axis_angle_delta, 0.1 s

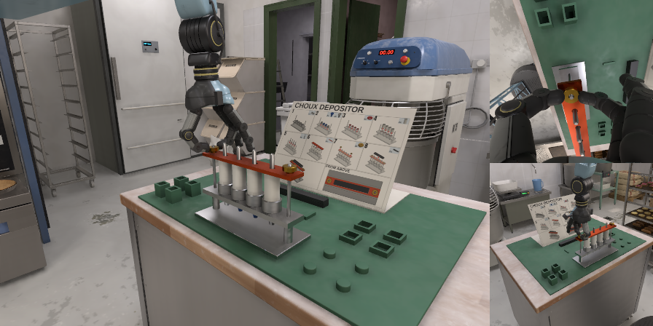R 568 259 1087, 5 -1 -100, 92 -39 5, 21, tips 0 -23 157, 30 95 176, 0 21 159, -30 95 177. Camera -15 -260 1277, 78 56 -28, 58 -82 -2

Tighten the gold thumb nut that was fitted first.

position: 0.1 0.0 0.0; rotation: -0.01 0.00 -1.00 16.4; gripper: 0.7; thumb: 0.0 1.7 -0.9; index: 0.0 0.0 0.0; middle: 0.0 -2.8 -1.6; ring: 0.0 0.0 0.0
